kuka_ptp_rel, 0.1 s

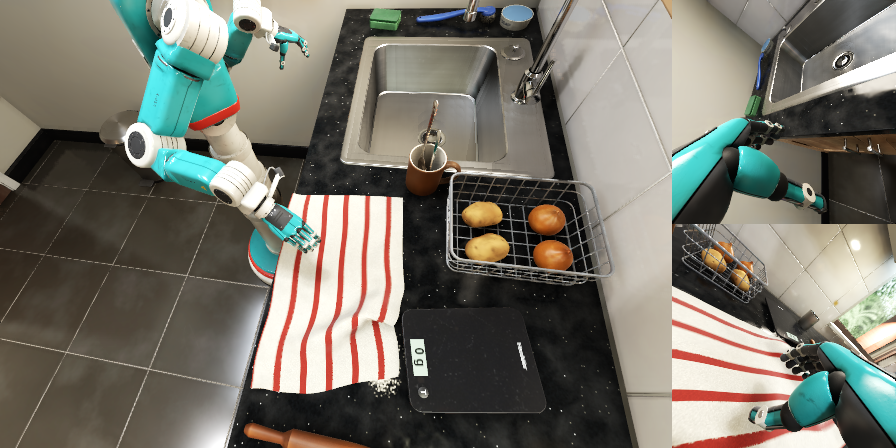R joints -48 -2 76 119 44 -45 19, 8 -452 94, 23 -19 -95, 24 -94 24, 51, tips 10 1 82, 14 61 82, 2 61 82, -8 61 80, -18 60 72. L joints 18 -2 -53 128 -21 -115 42, 253 -25 129, 0 0 -100, -100 0 0, 63, tips 10 8 81, 14 -69 82, 3 -70 83, -8 -70 80, -19 -69 68. Torso joints 448. Camera -58 -731 625, 21 43 -88, 81 -58 -9

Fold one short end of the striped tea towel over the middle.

R: PTP_REL {A1 0.37, A2 1.57, A3 -3.42, A4 0.92, A5 -2.57, A6 -1.13, A7 0.27}
R: GRIP(50.3)
L: PTP_REL {A1 -0.03, A2 0.03, A3 -0.01, A4 -0.02, A5 0.00, A6 0.05, A7 0.03}
